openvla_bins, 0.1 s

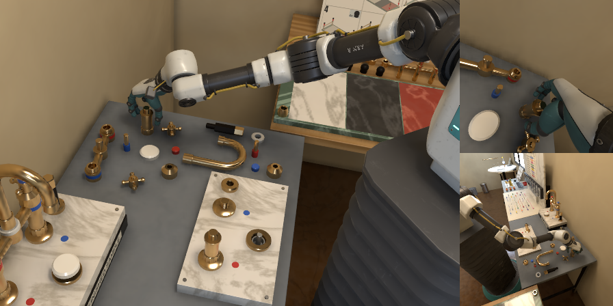R -231 -102 1364, -8 73 68, -86 -40 32, 58, tips 15 11 125, 23 84 126, 6 83 125, -10 40 66, -21 39 59. Base. Camera 938, 8 -72 -69

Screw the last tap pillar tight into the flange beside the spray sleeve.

128 128 129 128 128 128 135 128 121 129 128 133 129 128 131 129 128 128 131 128 128 131 128 128 128
